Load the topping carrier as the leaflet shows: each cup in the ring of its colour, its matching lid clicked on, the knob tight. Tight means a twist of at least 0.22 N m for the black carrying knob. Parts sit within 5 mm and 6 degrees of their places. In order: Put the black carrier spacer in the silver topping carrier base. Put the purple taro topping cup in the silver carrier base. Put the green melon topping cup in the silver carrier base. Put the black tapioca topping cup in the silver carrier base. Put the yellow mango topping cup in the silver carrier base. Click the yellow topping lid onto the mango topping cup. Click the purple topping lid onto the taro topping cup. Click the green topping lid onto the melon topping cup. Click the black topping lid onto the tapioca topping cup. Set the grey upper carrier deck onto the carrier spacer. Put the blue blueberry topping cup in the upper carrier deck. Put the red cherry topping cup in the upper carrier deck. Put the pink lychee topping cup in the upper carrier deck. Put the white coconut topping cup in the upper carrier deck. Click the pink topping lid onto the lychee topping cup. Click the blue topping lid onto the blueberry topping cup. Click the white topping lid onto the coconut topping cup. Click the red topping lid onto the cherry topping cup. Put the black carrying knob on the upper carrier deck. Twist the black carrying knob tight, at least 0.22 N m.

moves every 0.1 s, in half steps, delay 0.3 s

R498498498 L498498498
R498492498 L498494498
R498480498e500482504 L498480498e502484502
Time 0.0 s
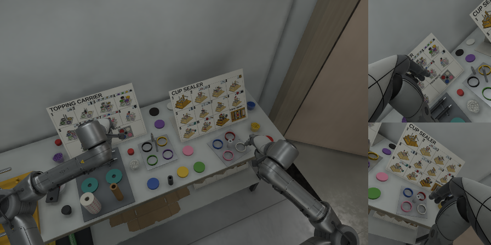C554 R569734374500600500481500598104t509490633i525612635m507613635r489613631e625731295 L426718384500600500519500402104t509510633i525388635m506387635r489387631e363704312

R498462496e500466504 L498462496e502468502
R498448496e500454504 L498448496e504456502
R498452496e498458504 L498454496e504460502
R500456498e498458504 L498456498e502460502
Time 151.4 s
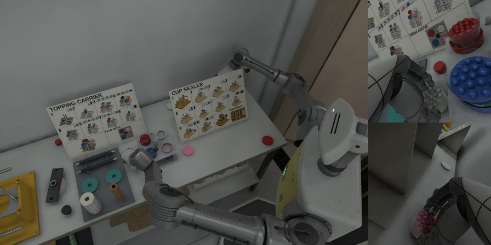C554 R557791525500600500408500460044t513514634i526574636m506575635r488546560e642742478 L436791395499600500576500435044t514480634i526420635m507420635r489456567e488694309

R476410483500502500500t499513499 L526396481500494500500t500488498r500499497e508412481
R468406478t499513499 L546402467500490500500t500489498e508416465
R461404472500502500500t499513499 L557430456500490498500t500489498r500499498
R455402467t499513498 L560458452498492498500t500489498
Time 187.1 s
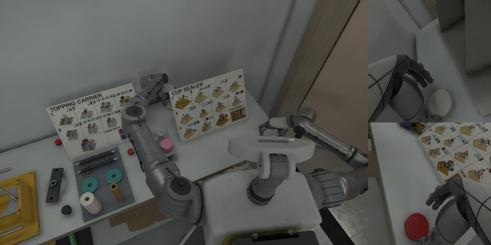C554 R612788434499600501409499540065t512510634i526592635m507592635r490543571e692742358 L479789495501600501416502446066t512490634i525409635m507408635r489456571e448709401

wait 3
L500512496
L503526494
L504534496
L502532498
L500526498
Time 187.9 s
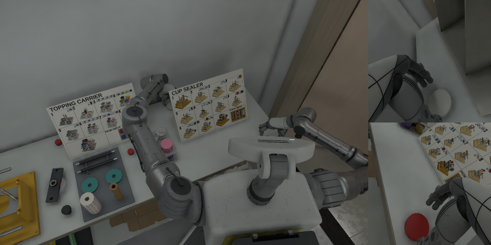C554 R612788434499600501409499540065t512510634i526592635m507592635r490543571e692742358 L479791495501600501416502446066t512490634i525409635m507408635r489456571e449710401

L498518496
L501510494
hold
hold
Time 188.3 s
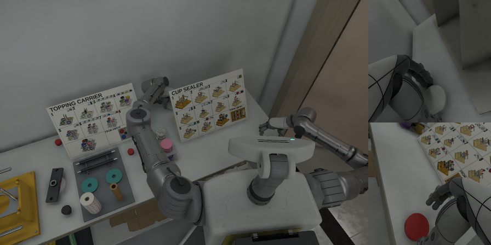C554 R612788434499600501409499540065t512510634i526592635m507592635r490543571e692742358 L479797495501600501416502446066t512490634i525409635m507408635r489456571e452715402

Lt500497500i500502500m500502500
Lt501494500i500505500m500505500
hold
Li500505500m500505500
Li500505500m500505500
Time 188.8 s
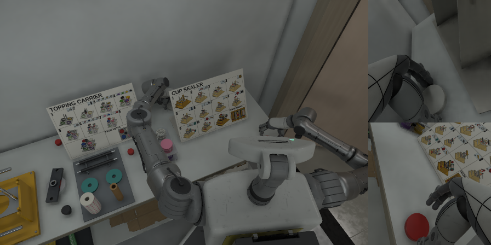C554 R612788434499600501409499540065t512510634i526592635m507592635r490543571e692742358 L479798495501600501416501446065t512490634i525409635m507409635r489456571e452716402

Lt501495500i500505500m500505500
Lt501494500i500505500m500505500
Lt500499500i500505500m500505500
Lt500497500i500501500m500501500
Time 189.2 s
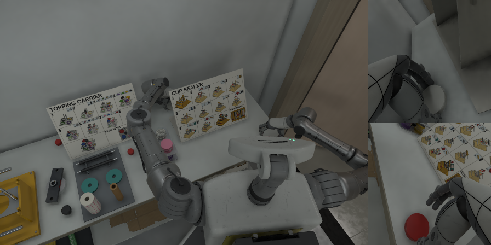C554 R612788434499600501409499540065t512510634i526592635m507592635r490543571e692742358 L479798495501600501416501446057t512488634i525416635m507414635r489456571e452716402

Lt500495500r500500498
L498502496r500500497
hold
Lr500500498
hold
L500496498
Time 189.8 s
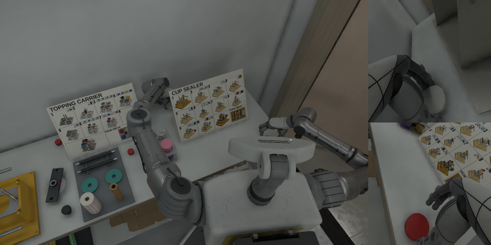C554 R612788434499600501409499540065t512510634i526592635m507592635r490543571e692742358 L479798495501600501416501446055t512488634i526418635m507416635r489456569e452716402

L500490498
L500474496
L497458492
L492438481502504500500e467456490
L483422468500506500500e452442481
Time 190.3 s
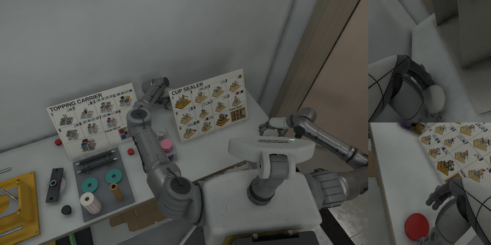C554 R612788434499600501409499540065t512510634i526592635m507592635r490543571e692742358 L479797495501600501416501446055t512488634i526417636m507416635r489456568e452716402

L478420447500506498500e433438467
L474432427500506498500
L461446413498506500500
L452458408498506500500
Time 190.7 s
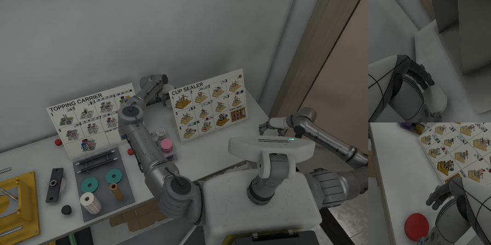C554 R612788434499600501409499540065t512510634i526592635m507592635r490543571e692742358 L478786492501600502415501447055t512487634i526417636m507416635r489456568e443706399

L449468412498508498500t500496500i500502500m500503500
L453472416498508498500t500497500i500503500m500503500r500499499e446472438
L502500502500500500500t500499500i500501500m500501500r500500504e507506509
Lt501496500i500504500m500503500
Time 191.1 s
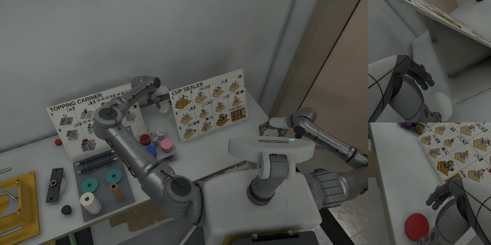C554 R612788434499600501409499540065t512510634i526592635m507592635r490543571e692742358 L470774475500600502413501451051t513485634i525418635m507417635r489456568e426694385

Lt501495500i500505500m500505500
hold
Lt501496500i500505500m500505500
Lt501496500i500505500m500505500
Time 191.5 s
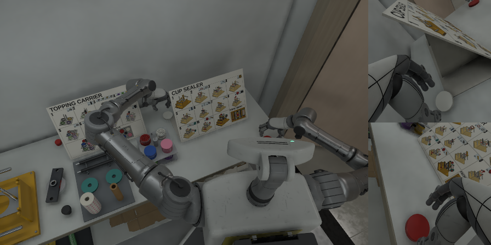C554 R612788434499600501409499541065t512510634i526592635m507592635r490543571e692742358 L468773471501600502412502452047t513482634i525420635m507419635r489456570e423693382

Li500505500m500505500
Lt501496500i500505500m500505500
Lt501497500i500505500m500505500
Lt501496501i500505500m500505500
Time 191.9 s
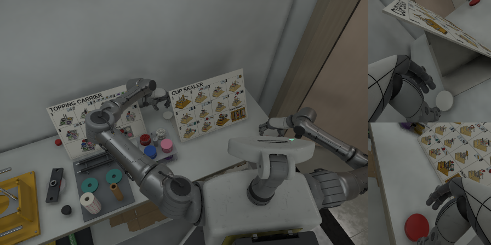C554 R612788434499600501409499540065t512510634i526592635m507592635r490543571e692742358 L468772471501600502412502452035t514477634i525427636m507426635r489456571e422693382

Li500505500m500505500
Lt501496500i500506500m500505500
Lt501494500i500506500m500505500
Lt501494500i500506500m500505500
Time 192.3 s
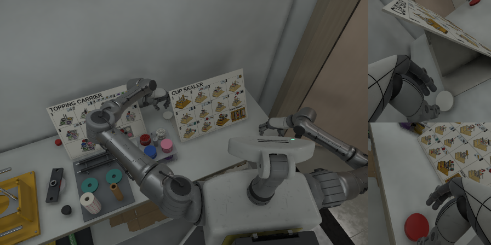C554 R612788434499600501409499540065t512510634i526592635m507592635r490543571e692742358 L468773472501600502412502452024t515473634i525433636m507432635r489456571e422693382

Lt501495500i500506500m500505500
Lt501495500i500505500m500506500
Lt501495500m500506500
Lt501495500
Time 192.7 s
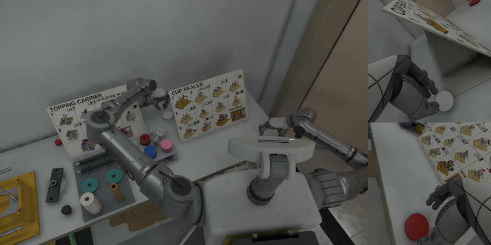C554 R612788434499600501409499540065t512510634i526592635m507592635r490543571e692742358 L468773472501600502412502452012t516467634i526440636m507438636r489456571e422693382

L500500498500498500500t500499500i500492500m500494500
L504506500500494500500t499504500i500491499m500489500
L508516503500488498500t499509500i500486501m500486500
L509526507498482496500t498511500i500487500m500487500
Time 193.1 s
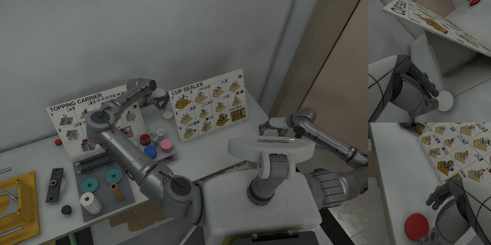C554 R612788434499600501409499540065t512510634i526592635m507592635r490543571e692742358 L468773472501600502412502452000t517461634i526445636m507445636r489456571e422693382

L511534509498476496500t498511500i500487500m500488500
L513538511498472498500t498511500i500488499m500488500
L515538510498472496500t498511500i500488500m500489500
L517536510498474496500t498512500i500488500m500489500e522500523
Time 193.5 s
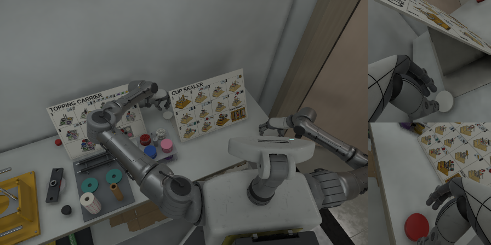C554 R612788434499600501409499540065t512510634i526592635m507592635r490543571e692742358 L469776473502600501416503445021t515468634i526431636m507431635r489456571e423694382

L513530507498478498500t498512499i500489500m500489500
L510520505500484498500i500492500m500492500
L504512502m500495500
L502504500500496500500
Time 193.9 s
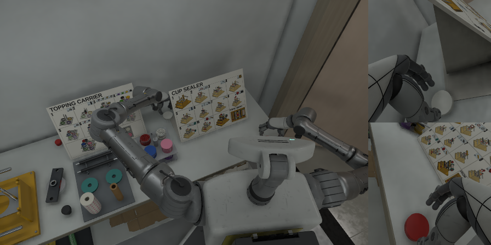C554 R612788434499600501409499540065t512510634i526592635m507592635r490543571e692742358 L472785475505600500429503430049t513481635i526416636m507417636r489456571e426695385

hold
hold
hold
L502516498
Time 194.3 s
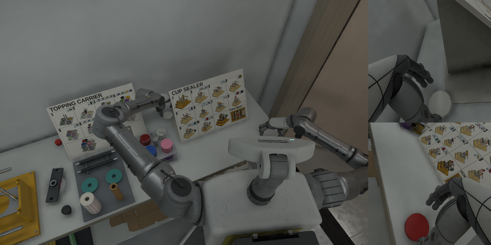C554 R612788434499600501409499540065t512510634i526592635m507592635r490543571e692742358 L474788476506600500435503425065t512489634i526409636m507408636r489456571e428694387

L502532498502500500500
L502540498
L498536498
L500528498
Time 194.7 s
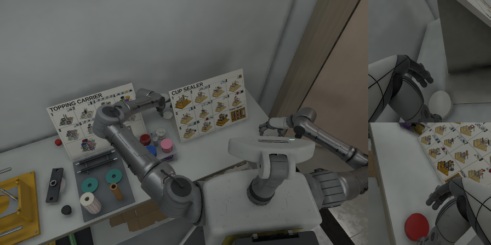C554 R612788434499600501409499540065t512510634i526592635m507592635r490543571e692742358 L474789477505600500435503424065t512490634i526409636m507408636r489456571e428695388

L500520496
L502510496
hold
Lt500500501
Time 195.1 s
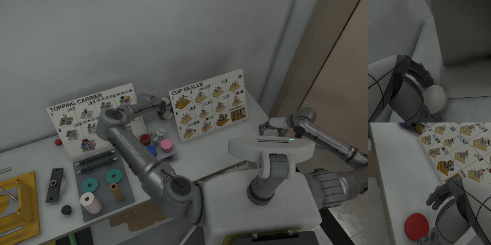C554 R612788434499600501409499540065t512510634i526592635m507592635r490543571e692742358 L474797477505600500435503424065t512490634i526409636m507408636r489456571e430700389

Lt501496501i500501500m500502500
Lt501493501i500505500m500505500
Lt501495500
Li500505500m500505500
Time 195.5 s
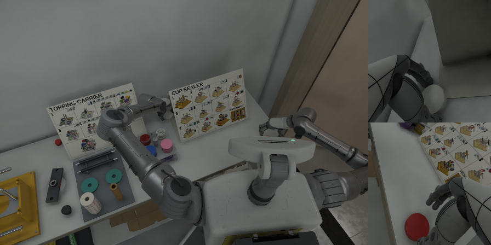C554 R612788434499600501409499540065t512510634i526592635m507592635r490543571e692742358 L474797477505600500435503424066t512490633i526409636m507408636r489456571e430701389

Li500505500m500505500
Lt501495500i500505500m500506500
Li500505500m500505500
Lt500499500i500505500m500501500
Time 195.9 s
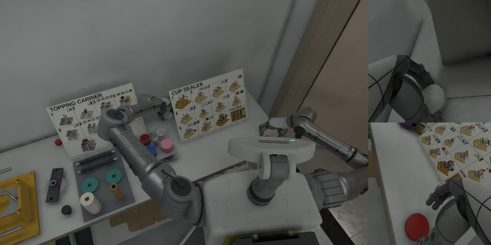C554 R612788434499600501409499540065t512510634i526592635m507592635r490543571e692742358 L474797477504600500435503424060t512489634i526413636m507413636r489456571e430701389

Li500506500
Lt500495500i500501500m500503499r500500499
Lr500500498
L498506496r500500497
Lr500500497
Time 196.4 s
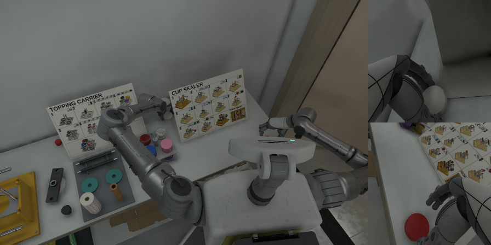C554 R612788434499600501409499540065t512510634i526592635m507592635r490543571e692742358 L474797477505600500435503424056t512490634i526420636m507417636r489456571e430701389

hold
hold
hold
L500502496
L500496496
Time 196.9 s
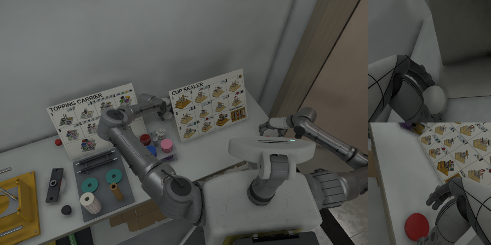C554 R612788434499600501409499540065t512510634i526592635m507592635r490543571e692742358 L474797477505600500435503424055t512490634i526419636m507418635r489456568e430701389

L500488496
L499476494e496482498
L496460485502504500500
L491448475502508500500
L483436458500512500500
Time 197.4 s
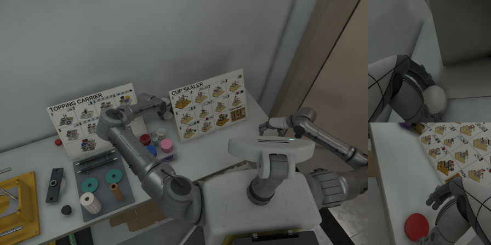C554 R612788435499600501409499540065t512510634i526592635m507592635r490543571e692742358 L474796477505600500435503424055t512489634i526419636m507418635r489456568e430700389

L474428445500516500500
L469426436500520502500e456464447
L469430434500520502500
L473436437500520500500
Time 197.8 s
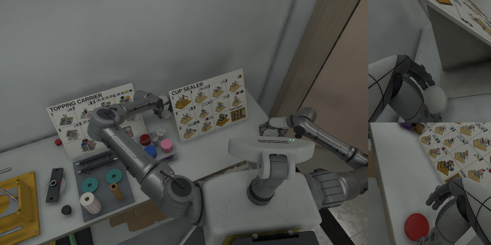C554 R612788434499600501409499540065t512510634i526592635m507592635r490543571e692742358 L471785471505600501430504429055t512489634i526419636m507418635r489456568e425693384

L475446437500520500500
L479448433500522502500
L486448426498526502500
L502454426498526502500e483476458
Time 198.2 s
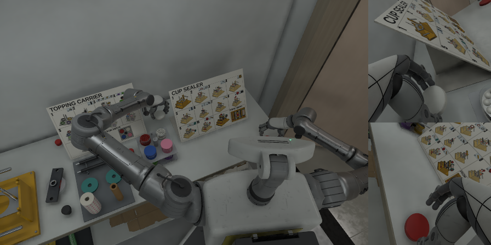C554 R612788434499600501409499540065t512510634i526592635m507592635r490543571e692742358 L465771458504600502421504439055t512489634i526419636m507418635r489456568e415685371

L516460427498526502500
L526466430498522502500
L525472434498518500500
L520478450500512500500
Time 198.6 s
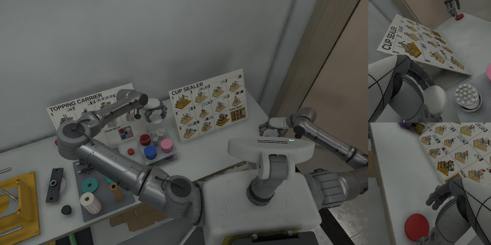C554 R612788434499600501409499540065t512510634i526592635m507592635r490543571e692742358 L464761443502600502411503454055t512489634i526419636m507418635r489456568e409680359

L512486467
L506494485498502500500
hold
hold
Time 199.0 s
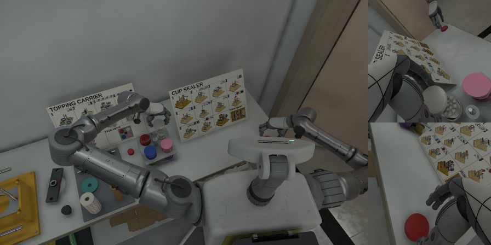C554 R612788434499600501409499540065t512510634i526592635m507592635r490543571e692742359 L468756432501600502407502464055t512489634i526419636m507418635r489456568e406677351

L500498498
L500498498
L502508498
L504520500
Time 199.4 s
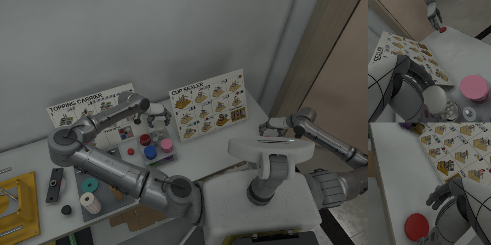C554 R612788434499600501409499540065t512510634i526592635m507592635r490543571e692742359 L468756431502600501407502465055t512489634i526419636m507418635r489456568e406676351

L502530502
L500534502
L500534500e506508519
L502530498e506510519
L502524498
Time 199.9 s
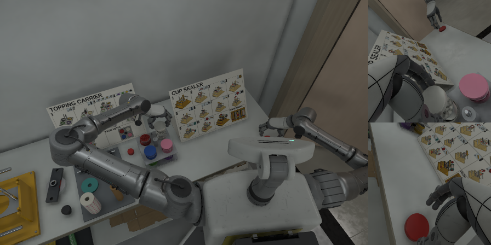C554 R612788434499600501409499540065t512510634i526592635m507592635r490543571e692742359 L469760431502600501407502465055t512489634i526419636m507418635r489456568e406678352

L500522496
L498516496
L498514496
L500512498
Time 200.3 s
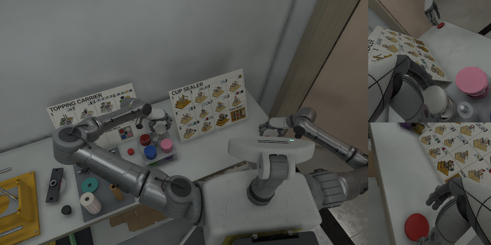C554 R612788434499600501409499540065t512510634i526592635m507592635r490543571e692742359 L469767431502600501407502465055t512489634i526419636m507418635r489456568e407680355

L500512498
hold
hold
hold
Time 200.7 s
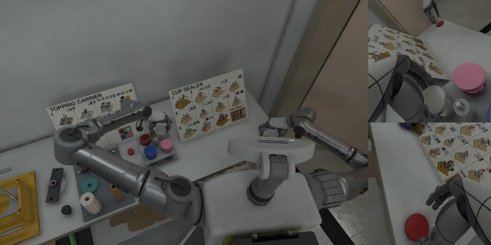C554 R612788434499600501409499540065t512510634i526592635m507592635r490543571e692742358 L469770431502600501407502465055t512489634i526419636m507418635r489456568e407682355

R500514498 L500498498t500498500m500501500
R498530496 L500496498t500501500i500501500m500501500
R500538496 L500494498i500499500m500499500
R500534496 L500492498t500501500
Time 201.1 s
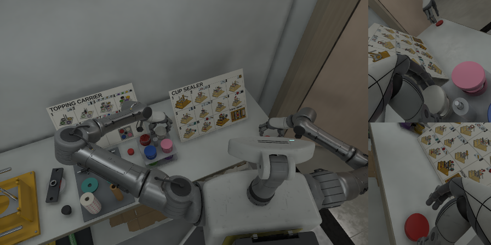C554 R612788434499600501409499540065t512510634i526592635m507592635r490543571e692742359 L469771431502600501407502465055t512489634i526419636m507418635r489456568e407682355

R502528496 L500492498t500501500i500498500m500498500
R500520496 L502492498i500498500
R500510498 L502488500t499504500i500494500m500494500r500500501
Rt500503500i500498500m500498500 L502480500t500503500i500491500m500492500r500500502
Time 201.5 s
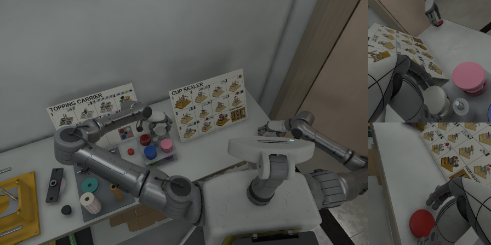C554 R612795434499600500409499540065t512510634i526592635m507592635r490543571e691746357 L469770431502600501407502465057t512490634i526418636m507417635r489456568e407682355

Rt501506500i500495500m500495500 L502466500t500501500r500500503
L502452498500500502500t500498500
Ri500495500m500495500 L502434498t500497500e503470492
Ri500495500m500495500 L500424500500500502500r500500501
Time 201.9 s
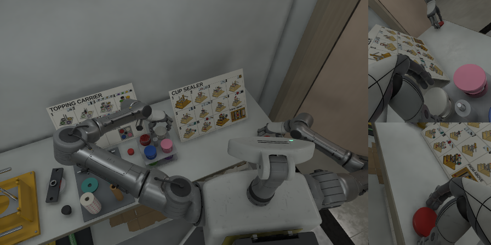C554 R612798434499600501409499540066t512510634i526592635m507592635r490543571e690747357 L469768431502600501407502465065t511493634i526412636m507411635r489456569e407681355

R500504498500500502500t501505500i500495500m500495500 L502438502
Rt501505500i500495500m500495500 L502462500t500499500
Rt501506500i500495500m500495500 L500482500
Rt500501500i499500500m499500500
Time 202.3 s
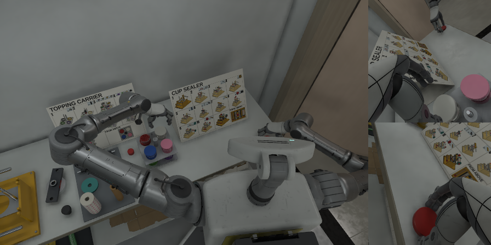C554 R612798434499600501409499540058t512512634i526586635m507587635r490543571e690747357 L469755431500600502407501464067t512491634i526408636m507408635r489456571e407675352

Rt500505500i499499500m500499500r500500499
Rr500501498 L502498498
Ri500499500r500500497
Rr500501497
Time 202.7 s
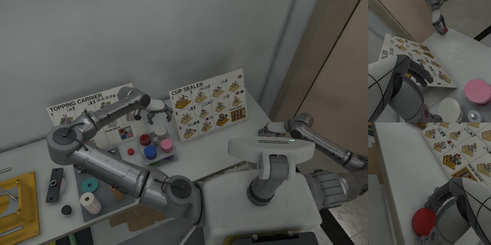C554 R612798434499600501408499540055t512511634i526583635m507583635r490543571e690747357 L469750432500600501407501464066t512490634i526408636m507408635r489456571e407674351

hold
hold
hold
L500500500
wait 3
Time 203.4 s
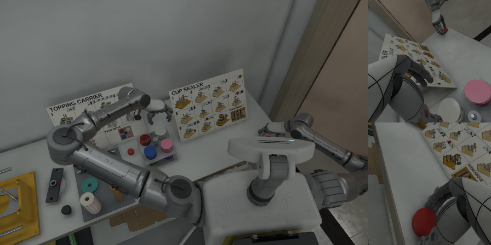C554 R612798434499600501408499540055t512512634i526583635m507583635r490544567e690747357 L469750432500600501407501465066t512490634i526408636m507408635r489456571e407674351

R500498498
R498492498
R492476501
R483458504
R467438508
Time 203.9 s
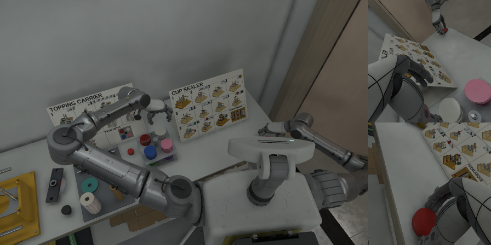C554 R612797434499600500408499540055t512512634i526583635m507584635r490544567e690746357 L469751432500600501407501464066t512490634i526408636m507408635r489456571e407674351

R450422515
R438414519
R429412520
R421414522
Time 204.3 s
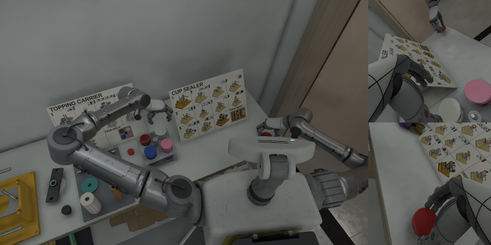C554 R607788435499600501409499540055t512513634i526583635m507584635r490544567e690745360 L469750432500600501407501464066t512490634i526408636m507408635r489456571e407674351

R417422523
R419440521
R428458518
R449480510 L502498498
